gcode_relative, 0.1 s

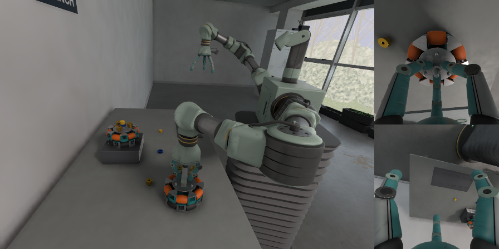R 450 -410 365, 0 0 -100, 0 100 0, 142, tips 0 -82 147, 71 41 147, -71 41 147. L 391 377 82, 1 0 -100, -80 -60 -1, 21, tips 0 20 144, 16 -8 144, -16 -9 144. Base. Camera 314 865 513, 15 -90 -41, -98 -20 7

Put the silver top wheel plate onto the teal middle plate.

T2 G91 G1 X0.2 Y-0.2 Z10.5 A0.2 B0.0 C0.3 S47.0
